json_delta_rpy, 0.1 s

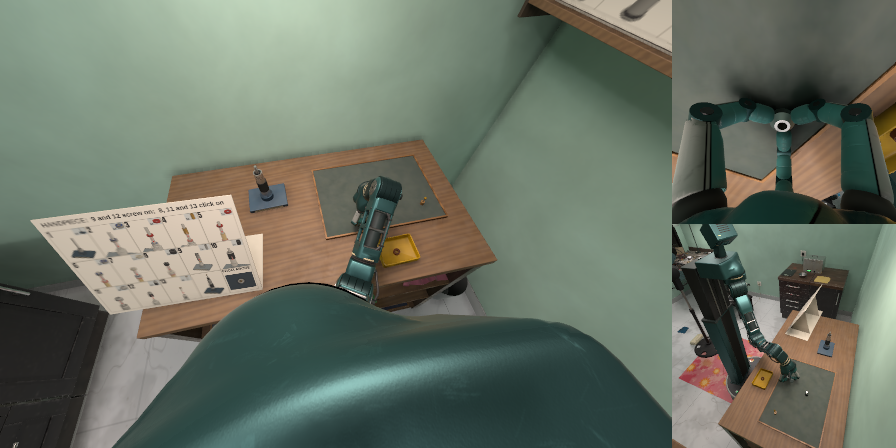R 456 -274 828, 0 0 -100, -100 9 0, 22, tips 0 -21 136, 15 9 136, -16 9 136. Base. Camera 98 -25 1493, 48 -19 -86, -36 -93 0

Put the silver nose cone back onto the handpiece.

{"arm": {"position": {"x": 2.3, "y": 3.4, "z": 11.0}, "rotation": {"roll": 0.0, "pitch": 0.1, "yaw": 0.5}, "grip": 0.05}}
